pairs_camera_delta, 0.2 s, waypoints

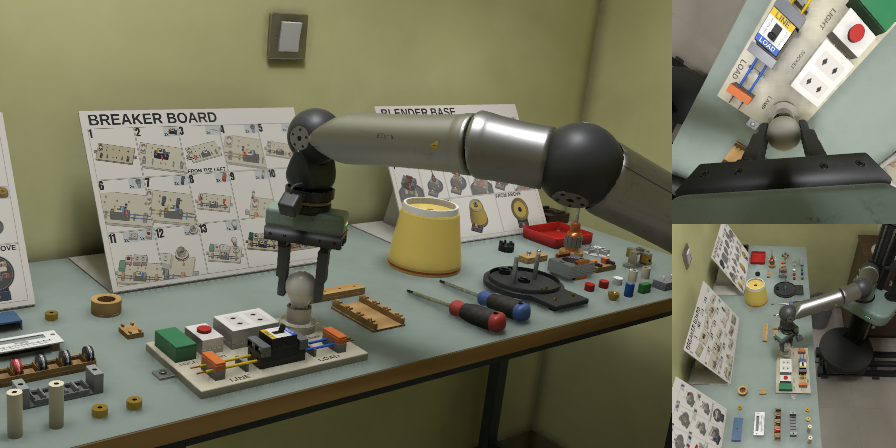R -51 94 1245, -10 96 26, -98 -15 16, 42. Camera 500, 9 -96 -27

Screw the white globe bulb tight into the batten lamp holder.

position x=+0 y=+4 z=+1 rotation rx=+0.3 ry=+0.0 rz=-0.2 grip=-10
